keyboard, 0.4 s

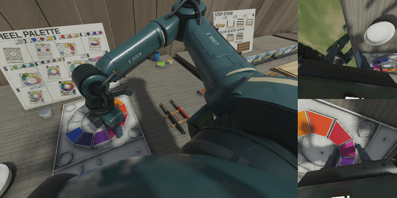R -127 353 196, 0 100 0, 80 0 -60, 57. L -415 225 -86, 36 93 -12, 7 10 99, 58. Base. Head -39 46. Camera 382, 0 72 70, 100 0 0

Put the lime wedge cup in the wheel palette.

R> r22
